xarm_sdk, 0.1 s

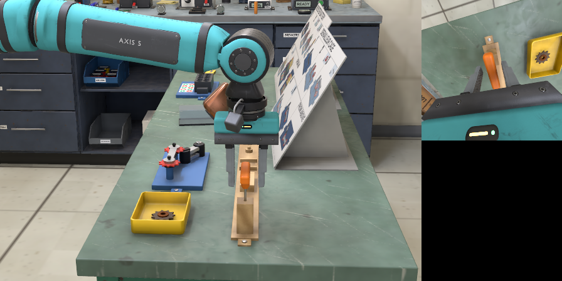R 776 -101 108, 0 0 -100, -100 1 0, 42. Camera 786 -1182 556, -6 94 -33, 100 6 -1
arm.set_servo_cartesian([776.4, -100.8, 108.0, -180.0, 0.0, -90.5])
arm.set_gripper_position(327)

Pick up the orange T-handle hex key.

arm.set_servo_cartesian([776.0, -100.1, 92.3, -180.0, 0.0, -90.5])
